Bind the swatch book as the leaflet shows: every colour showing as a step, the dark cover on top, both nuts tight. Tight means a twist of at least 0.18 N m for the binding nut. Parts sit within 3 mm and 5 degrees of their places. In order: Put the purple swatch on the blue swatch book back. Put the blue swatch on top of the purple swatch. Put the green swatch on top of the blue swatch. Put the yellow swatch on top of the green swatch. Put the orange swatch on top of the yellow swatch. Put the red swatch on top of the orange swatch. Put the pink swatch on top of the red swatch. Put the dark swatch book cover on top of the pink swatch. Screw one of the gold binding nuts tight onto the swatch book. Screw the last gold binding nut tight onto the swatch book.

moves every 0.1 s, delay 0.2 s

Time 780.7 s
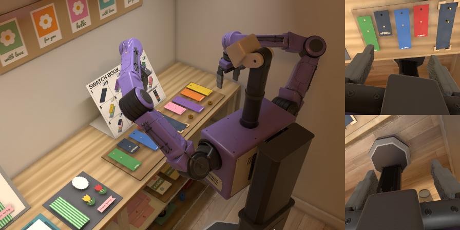C540 R564720569500600500580500560094e648669560 L458714543500600500580500560094e470663460

hold
B500500504
B499500513
B498500527
R499500499 L499500498 B498500541
B497500553
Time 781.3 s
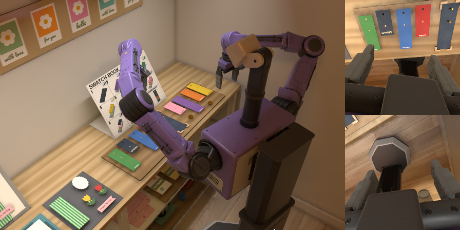C540 R562720569499600500579500562094e647669561 L457714541500600500579500562094e470663459

R498500499 L498500498 B497500563
B496500571
B496500577
L500500499 B495500580
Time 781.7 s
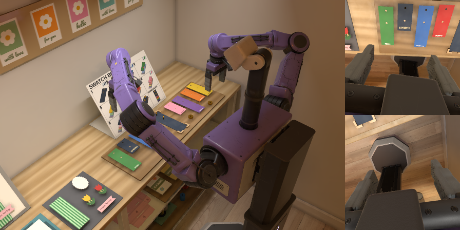C540 R547720564500600500568500573094e633669569 L447714520500600500568500573094e472663443

R500499499 B496500580
B496500578
B496500574
B496500567
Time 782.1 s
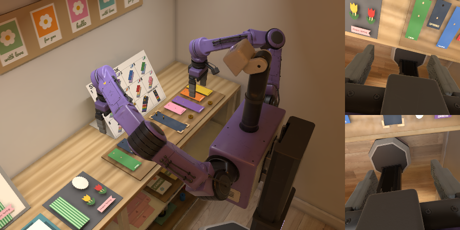C540 R526720554500600500550500587094e609669578 L439714488500600500550500587094e481663419

B497500558
B497500546
B498500533
R501500501 L500500502 B499500519
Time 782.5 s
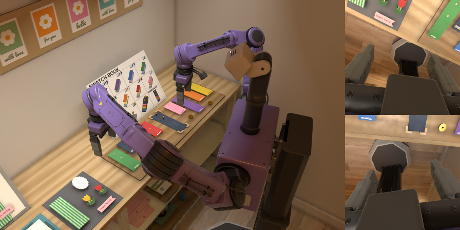C540 R511719542500600500533500594094e588669581 L438714461500600500533500594094e492663400

hold
R501501502 L500500503
hold
hold
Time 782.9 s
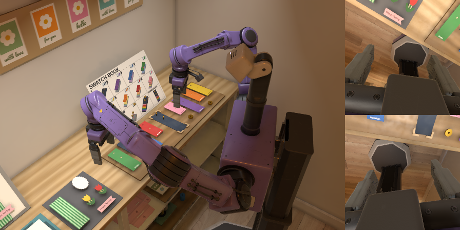C540 R508719538500600500529500596094e580669581 L438714454500600500529500596094e497663394

hold
hold
hold
hold
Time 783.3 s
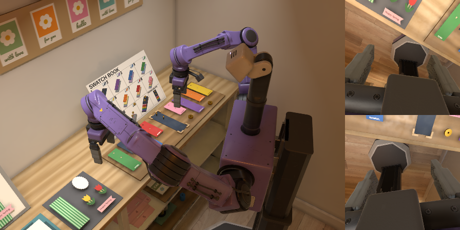C540 R508720539500600500529500596094e581669581 L438714455500600500529500596094e497663395

R500505508500501500469e500509508 L498509493
R501512517500502500500e500521516 L495519485
R501521531500504500500e502539527 L491532473
R501528543500506500500e506552531 L488541466
R502533552500507500500e510559530 L486548459
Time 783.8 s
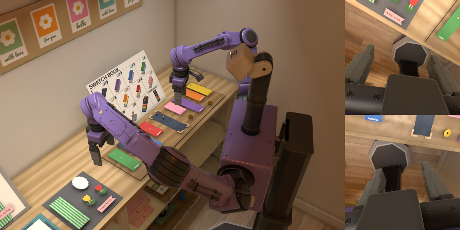C540 R508720540500600500529500596065e581672583 L438715454500600500529500596094e496664393

R504535555500507500500e515557524 L486550456
R504534555501507500500e518549517 L486551455
R503533555501507500500e518542511 L487551456
R503533555501507500500 L486550458
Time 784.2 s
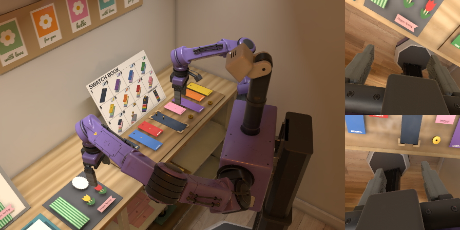C540 R509731556500600499536501593063e584690593 L433731440500600500529500596094e494670383

R504533556501507500500 L485549460
R504534556501507500500 L487541466
R504534556501508500500 L491531474
R503535556501508500500 L496518484
